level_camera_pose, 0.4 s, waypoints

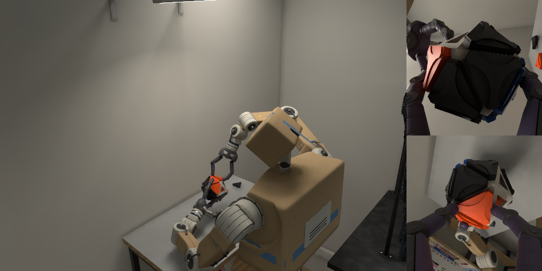R 33 800 1428, -46 87 -21, 88 40 -28, 44, tips 0 -30 146, 0 30 146. L 3 866 1403, 52 -28 81, 7 96 29, 115, tips 0 66 148, 0 -66 148. Base. Camera 1020, -2 38 93, 100 5 0
R508700607454587479588540472044t500500500i500500500 L501716601552472581507596529115t500500500i500500500 B500500500

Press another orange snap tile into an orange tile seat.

R516698619458590484591540487063t500488500i500510500 L501716601552472581508595529100t500465503i500539503
